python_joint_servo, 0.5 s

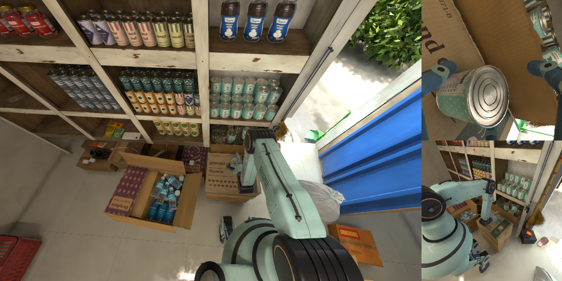R joints -5 91 104 0 -81 59, 456 46 133, 85 8 -52, 34 -84 43, 100, tips 0 -58 146, 51 29 146, -51 29 147. Torso joints 288. Base. Camera 40 213 1079, 52 2 -85, 4 -100 0
arm.servo_j([-0.083, 1.594, 1.823, -0.005, -1.421, 1.029])
arm.gripper.move(0.100)
arm.move_thumb(0.000, -0.058, 0.146)
arm.move_index(0.051, 0.029, 0.146)
arm.move_middle(-0.051, 0.029, 0.147)
torso.move(0.288)
base.move(0.000, 0.000, 0.000)

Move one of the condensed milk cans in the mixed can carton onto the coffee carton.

arm.servo_j([-0.080, 1.635, 1.792, -0.012, -1.490, 1.029])
arm.gripper.move(0.097)
arm.move_thumb(0.000, -0.055, 0.146)
arm.move_index(0.048, 0.028, 0.147)
arm.move_middle(-0.048, 0.028, 0.147)
